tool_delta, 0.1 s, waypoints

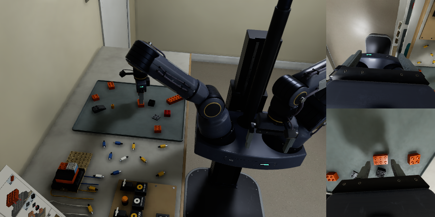R -83 854 1114, 0 100 0, -16 0 99, 60. L 360 642 597, 0 100 0, -99 0 12, 110. Base. Camera 906, 2 64 77, 100 -4 0

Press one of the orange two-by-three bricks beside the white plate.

R500501517500500501500 L500500500500500500500 B500501500
